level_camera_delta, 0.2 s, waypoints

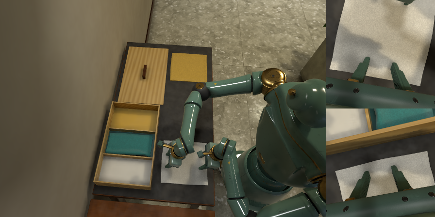R 24 1141 389, -32 95 2, 7 0 100, 50. L 184 1141 380, -38 93 2, 6 0 100, 50. Base. Camera 1958, 0 86 51, 100 0 0

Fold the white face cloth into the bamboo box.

R500502500500500499491 L500502499500501500491 B500500500
